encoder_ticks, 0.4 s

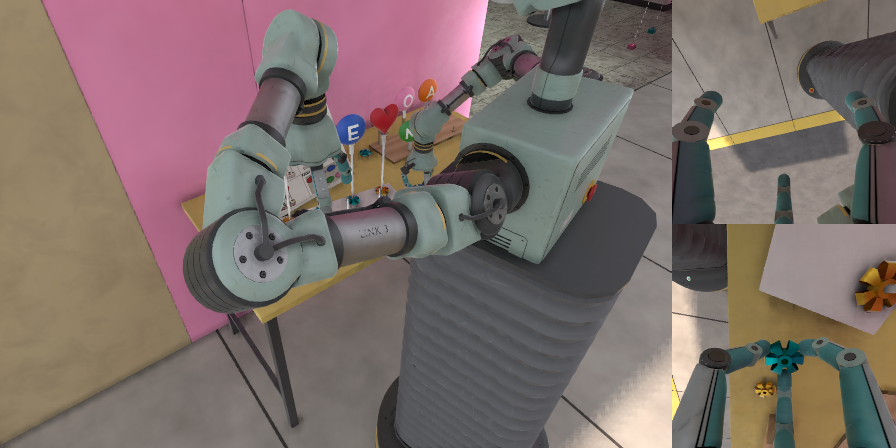R joints 80 51 -123 97 92 -60 103, 436 -334 81, 0 0 -100, 83 -55 0, 37, tips 0 -26 146, 23 14 146, -23 14 146. L joints 151 73 -104 134 -101 141 -79, 241 336 545, 0 1 -100, 0 -100 -1, 142, tips 0 82 147, 71 -41 147, -71 -41 147. Torso joints 493. Base. Camera -166 721 988, 51 -55 -66, -75 -66 -4
2957,2632,654,3156,3090,1366,3217,37,0,-26,146,23,14,146,-23,14,146,3764,2883,865,3567,898,3656,1148,142,0,82,147,71,-41,147,-71,-41,147,493,0,0,2048

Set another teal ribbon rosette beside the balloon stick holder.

3018,2711,669,3138,3189,1310,3019,23,0,-22,145,18,11,144,-18,11,145,3763,2882,865,3567,898,3655,1148,142,0,82,147,71,-41,147,-71,-41,147,493,0,0,2048
